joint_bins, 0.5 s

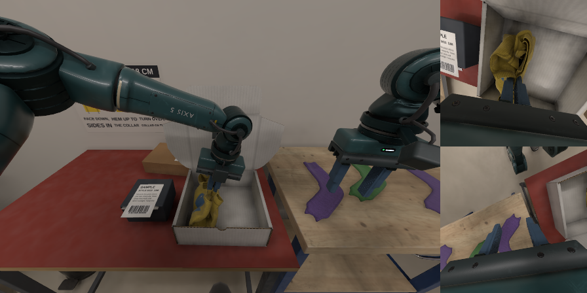R joints 122 66 -94 123 -65 104 -110, 332 -264 201, -1 0 -100, 18 98 0, 50. L joints 123 5 -117 95 -61 81 76, 410 23 108, 2 25 -97, -1 -97 -25, 4. Torso joints 280. Base. Head 0 32. Camera 119 0 431, 85 0 -52, 0 -100 0

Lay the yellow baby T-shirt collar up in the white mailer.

128 128 128 128 128 128 128 116 112 100 123 106 124 127 136 0 128 128 128 128 128 128
